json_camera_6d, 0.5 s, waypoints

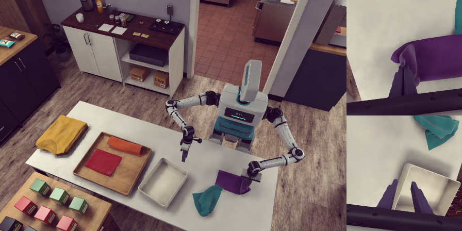R 82 310 1748, -9 80 59, -36 53 -77, 38. L 540 499 1737, 7 66 75, -93 -23 29, 3. Base. Camera 1721, -1 -64 -77
{"right": {"position": [0.082, 0.310, 1.748], "rotation": [0.929, 0.281, -0.242, -0.360, 0.528, -0.769], "gripper": 0.038}, "left": {"position": [0.540, 0.499, 1.737], "rotation": [-0.365, 0.718, -0.593, -0.929, -0.235, 0.287], "gripper": 0.003}, "base": [0.000, 0.000, 0.000]}

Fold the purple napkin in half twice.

{"right": {"position": [0.083, 0.310, 1.748], "rotation": [0.929, 0.282, -0.241, -0.360, 0.529, -0.768], "gripper": 0.038}, "left": {"position": [0.521, 0.482, 1.728], "rotation": [-0.365, 0.720, -0.590, -0.923, -0.201, 0.327], "gripper": 0.000}, "base": [0.000, 0.000, 0.000]}
